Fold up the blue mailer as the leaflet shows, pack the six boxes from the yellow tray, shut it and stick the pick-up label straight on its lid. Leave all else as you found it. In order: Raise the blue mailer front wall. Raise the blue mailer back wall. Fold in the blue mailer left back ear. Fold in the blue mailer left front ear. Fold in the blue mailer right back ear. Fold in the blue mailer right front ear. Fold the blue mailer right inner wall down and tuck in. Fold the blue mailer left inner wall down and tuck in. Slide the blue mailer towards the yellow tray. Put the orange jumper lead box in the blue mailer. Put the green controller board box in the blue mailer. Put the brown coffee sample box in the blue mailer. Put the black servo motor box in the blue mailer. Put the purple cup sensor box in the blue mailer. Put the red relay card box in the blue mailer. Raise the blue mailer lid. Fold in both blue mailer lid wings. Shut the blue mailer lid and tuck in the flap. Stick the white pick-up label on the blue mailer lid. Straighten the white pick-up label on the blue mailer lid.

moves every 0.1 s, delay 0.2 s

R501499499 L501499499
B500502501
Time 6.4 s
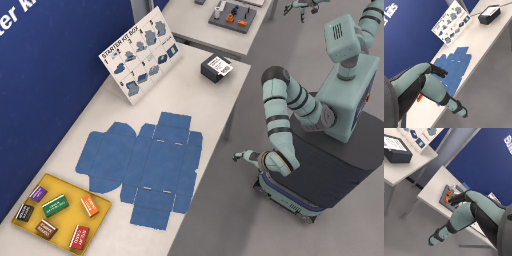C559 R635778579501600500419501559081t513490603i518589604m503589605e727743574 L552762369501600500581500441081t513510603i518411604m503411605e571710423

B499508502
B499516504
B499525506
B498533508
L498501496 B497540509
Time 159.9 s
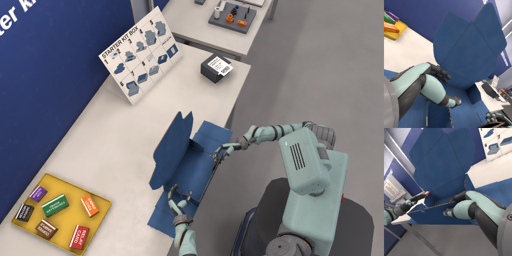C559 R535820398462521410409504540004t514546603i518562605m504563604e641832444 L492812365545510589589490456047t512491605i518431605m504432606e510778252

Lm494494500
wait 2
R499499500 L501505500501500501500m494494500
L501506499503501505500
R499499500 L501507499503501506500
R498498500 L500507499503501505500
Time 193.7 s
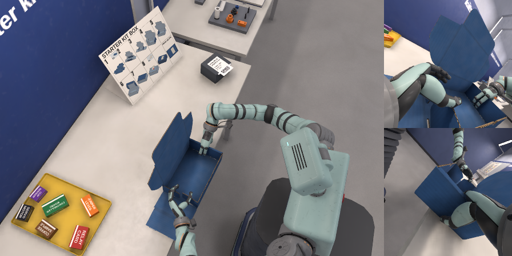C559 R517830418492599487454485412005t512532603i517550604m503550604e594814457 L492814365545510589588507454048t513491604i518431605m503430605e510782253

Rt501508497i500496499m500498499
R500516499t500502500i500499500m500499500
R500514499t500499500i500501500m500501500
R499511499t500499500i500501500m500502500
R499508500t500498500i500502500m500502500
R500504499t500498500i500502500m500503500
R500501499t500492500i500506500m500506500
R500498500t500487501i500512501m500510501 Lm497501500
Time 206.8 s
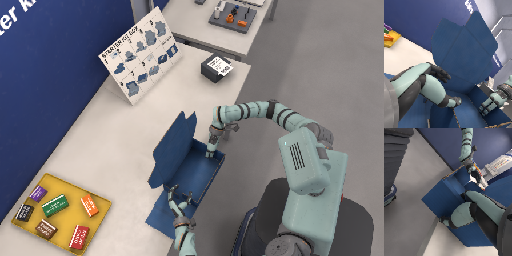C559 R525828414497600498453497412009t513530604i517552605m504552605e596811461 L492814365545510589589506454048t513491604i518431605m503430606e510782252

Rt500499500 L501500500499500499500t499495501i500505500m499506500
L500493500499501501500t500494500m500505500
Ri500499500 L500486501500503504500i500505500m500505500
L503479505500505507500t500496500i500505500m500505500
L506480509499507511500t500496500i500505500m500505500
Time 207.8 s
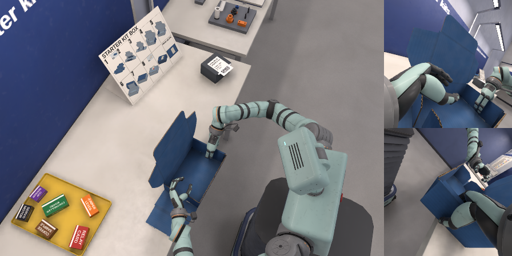C559 R525828415497600498453497412012t513528604i518552606m504552605e596810461 L495805371554525580576527440027t513482604i518442606m503441605e507775256

L508494515499509515500t500496500i500506500m500505500
L508494515499509515500t500496500i500506500m500505500
L508494516498508515500t500496500i500506500m500505500
L507494515498508515500t500496500i500506500m500506500
L507494516499509515500t500495500i500506500m500506500
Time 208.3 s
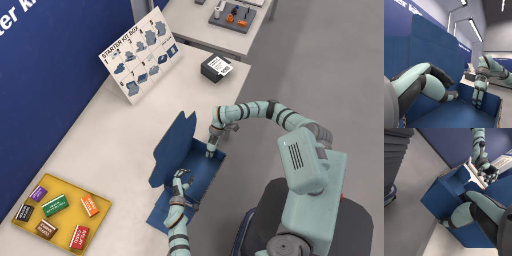C559 R525828415497600498453497412013t513527605i518552606m504552605e596810461 L498804378557540571557543430015t513477604i518450606m503448605e502771265

L507494517499509514500t500495500i500505500m500506500
L508497519499508515500t500495500m500505500
L508500520499508515500t500495500
L507501521499509515500t500495500
L508501522498509515500t500495500
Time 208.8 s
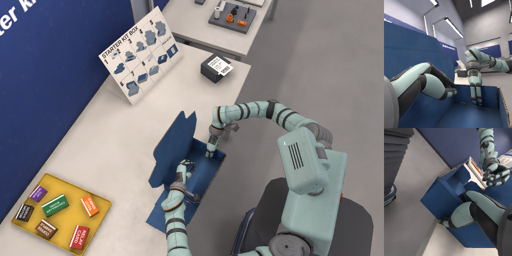C559 R525828415497600498453497412013t513527605i518552606m504552605e596810461 L502803388553560560527555421000t513470605i518458605m503457606e499765277

L508500522498508515500t500498499i500501499m500501499
L508501522499508515500t501486494i499510496m501505497
L508501521499508515500t503475487i498518491m501509495
L507501521499508515500t505468482i497523488m501511494
L507501521499508515500
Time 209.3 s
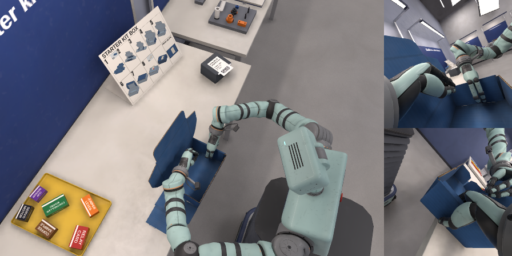C559 R525828415497600498453497412013t513527605i518552606m504552605e596810461 L506805401543575550497557418000t512465604i518458605m504460604e498760292

L508501521499508515500t506473484i497521488m501508495
L508502520499508514500t504480490i498514493m501506497
L508504518499507513500t504484493i498510495m501504498
L507505514499506511500m500505497
L505504509500504508500t503484493i498510495m499505497
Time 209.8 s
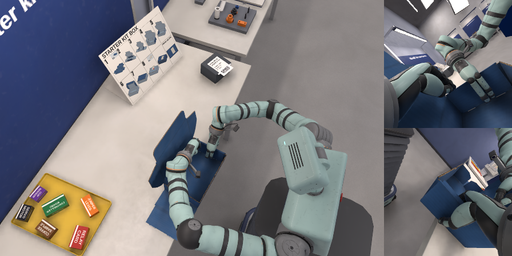C559 R525828415497600498453497412013t513527605i518552606m504552605e596810461 L509807412529586543469551420000t511461603i518462604m505461604e500755308

L503502505500502505500t503488495i498507497m500503498
Lt502493497i498504498m501502499
L501499499t503491496i498506497
Lt503489495i498508496m500504498
Li498508496
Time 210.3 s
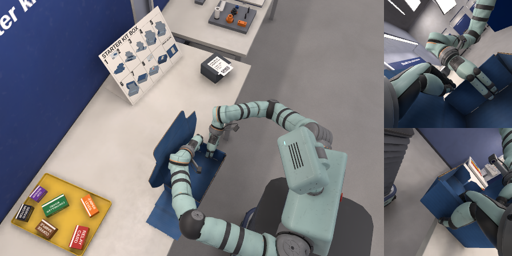C559 R525828415497600498453497412013t513527605i518552606m504552605e596810461 L510809416522589541459546421000t511460603i518461605m504460605e502754315

Lt503488494
Lt504483491i499512494m501506496
L501498498t507473483i500519489m501511493
Li500519489
hold
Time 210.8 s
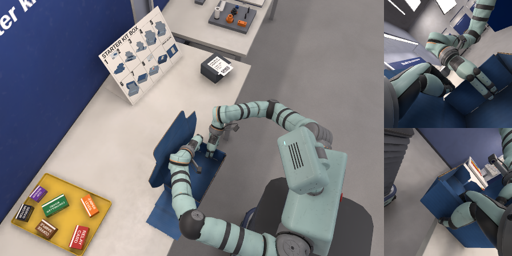C559 R525828415497600498453497412013t513527605i518552606m504552605e596810461 L510809416522589541459546421000t509460602i515462604m503459605e502754315

hold
L502500501
L503502503
L504503504
L504504504
L502504502
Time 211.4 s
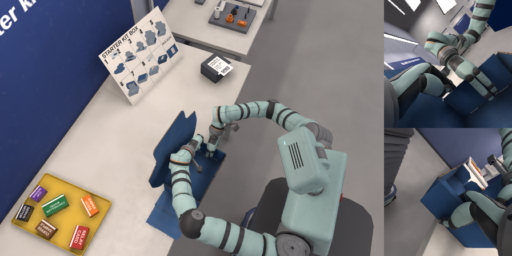C559 R525828415497600498453497412013t513527605i518552606m504552605e596810461 L511810417522589541459546421000t511459602i517463604m504459605e502754315

L501503500
L502504499t506474484
L502505499
L502506500
L501505500
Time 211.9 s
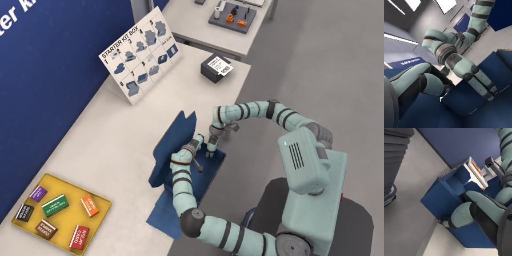C559 R525828415497600498453497412013t513527605i518552606m504552605e596810461 L511812418521588542459547421000t511459602i517463604m504459604e502756317

L501503499
L502500499
hold
hold
hold
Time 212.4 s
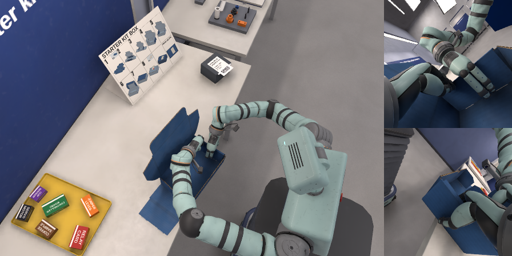C559 R525828415497600498453497412013t513527605i518553606m504552605e596810461 L512814418522589541459547421000t511459602i517463604m504459604e502758317

L501494499
L501490499
L502488501
L503488502
L504491504
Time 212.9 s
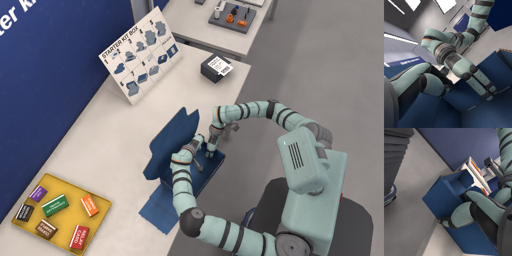C559 R525828415497600498453497412013t514527605i518553606m504552605e596810461 L512812418522589541459546421000t511459602i517463604m504459604e502756317

L505496505
L504501503
L502503500
L501503498
L501503498
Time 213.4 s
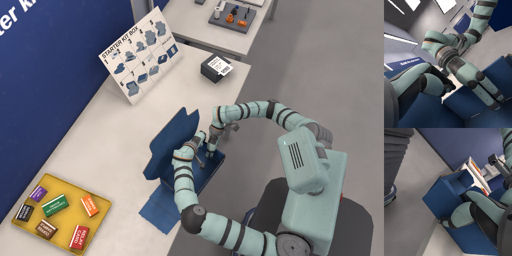C559 R525828415497600498453497412013t514527605i518553606m504552605e596810461 L514811421522589541459546421000t511459602i517463604m504459604e503755319

L500502498
L500501499t506476486i497517490m501513495
Lt505480489i498514492m501511495
Lt504485493i498511494m501510496
Lt503490496i499508496m501507497
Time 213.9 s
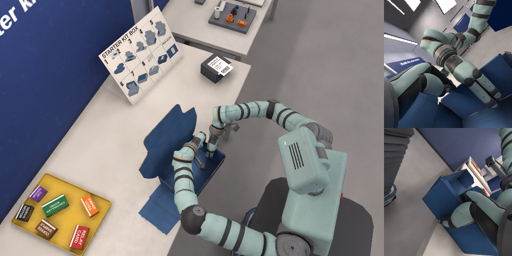C559 R525828415497600498453497412013t513527605i518553606m504552605e596810461 L514812421522588541459547422000t511459602i518463604m503460605e503756319

L499502499t503495498i499504498m502505498
Lt503499500i500502499m502503499
Lm502504499
hold
hold
hold
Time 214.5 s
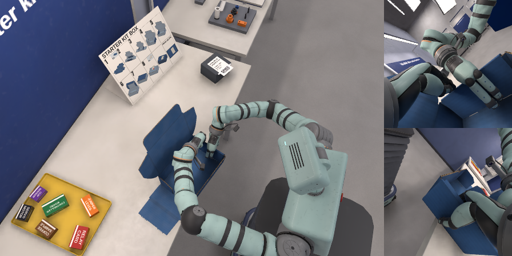C559 R525828415497600498453497412013t513527605i518553606m504552605e596811461 L513812421522588542459547422000t511460603i518462604m503460606e503756319

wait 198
L501503499
L501505499
L501506499
L501507499
hold
L501507499
Lt502498499
hold
Rt500504499
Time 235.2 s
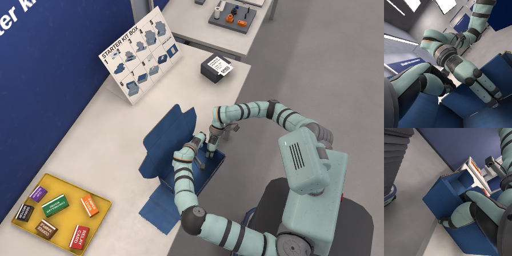C559 R525828415497600498453497412013t513527605i518553606m504552605e596811461 L513812421521588542459547422000t511460603i518462604m503459606e502757319

Rt500511497i500494498m500497499 Li499503499
Rt501519493i500488496m500494498
Rt502525489i499485494m500493497
hold
Ri499487494m500496498
hold
Rt502520491
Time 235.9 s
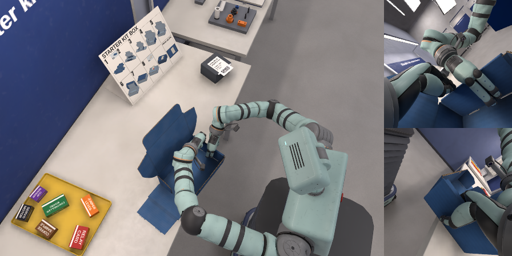C559 R525828415497600498453497412004t513532603i517549605m504548603e596811461 L514812421521588542459547422000t511461603i518462604m503460606e502757319

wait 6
L500506499
L500507499
L500509498
hold
L500509499
hold
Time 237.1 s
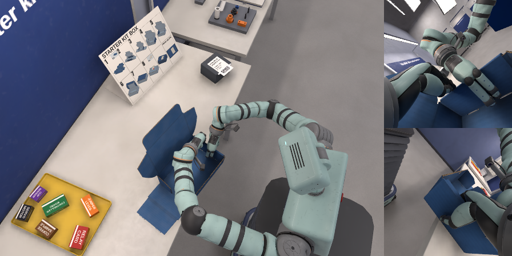C559 R525828415497600498453497412004t513532603i517549605m503548603e596811461 L514812421522588542459547422000t511460602i518462604m503459606e502757319

R500498499
hold
Rt501516494i500490496m500497499
Rt500505498i500496499m500499500
Rt500499500i500501500m500501500
Rt500499500i500501500m500501500
Rt500499500i500502500m500502500
Rt500499500i500502500m500503500
Rt500494500i500506500m500506500
Rt500491500i500506500m500506501
Rt500493500m500505501
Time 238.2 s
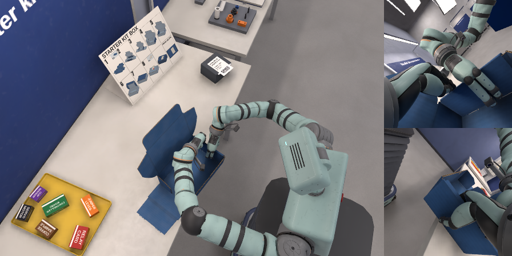C559 R525828414497600498453497412010t513529604i518553605m503551604e596811461 L514812421522588542459547422000t511460602i518462604m503459606e502757319

Ri500501500m500503501
hold
hold
Rm500501500
hold
Ri500501500
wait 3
L500508499
L500507499
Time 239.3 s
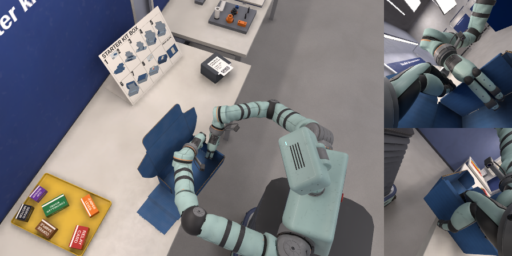C559 R525828415497600498453497412024t513521604i518558605m503558605e596811461 L514812421522588542459547422000t511460602i518462604m503459606e502757319

L500506499
L500505499
L500504499
L500503499
L500502499
L500501499
hold
L500500499
L500499499
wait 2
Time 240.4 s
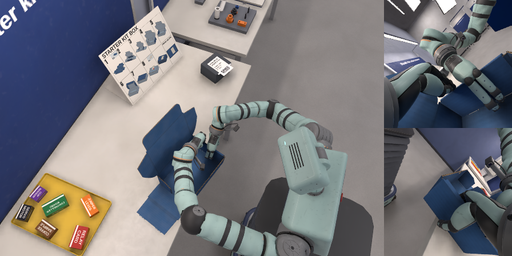C559 R525828415497600498453497412024t513521604i518558605m503558605e596810461 L514812421522588541459547421000t511460603i518462604m503460606e503756319

Rt500501500i500499500m500498500
Rt500503500i500493500m500495500
Ri500491500
Rt500503500i500496500m500495500
Rt500503500i500496500m500495500
Ri500501500
